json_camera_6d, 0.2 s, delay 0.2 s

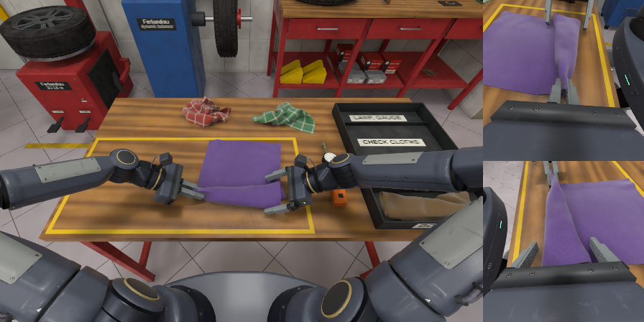R 84 97 674, -79 33 53, 8 -79 61, 104. L -125 97 671, 79 38 49, 0 79 -61, 9. Base. Head 0 52. Camera 616, 0 -61 -79
{"right": {"position": [0.084, 0.097, 0.674], "rotation": [-0.614, -0.523, -0.591, 0.082, -0.788, 0.611], "gripper": 0.104}, "left": {"position": [-0.125, 0.097, 0.671], "rotation": [0.616, -0.483, -0.622, 0.000, 0.790, -0.613], "gripper": 0.009}, "base": [0.000, 0.000, 0.000], "head": [0.001, 0.909]}

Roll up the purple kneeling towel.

{"right": {"position": [0.084, 0.102, 0.671], "rotation": [-0.614, -0.523, -0.591, 0.083, -0.788, 0.611], "gripper": 0.076}, "left": {"position": [-0.124, 0.097, 0.671], "rotation": [0.615, -0.484, -0.623, 0.001, 0.790, -0.613], "gripper": 0.004}, "base": [0.000, 0.000, 0.000], "head": [0.002, 0.909]}
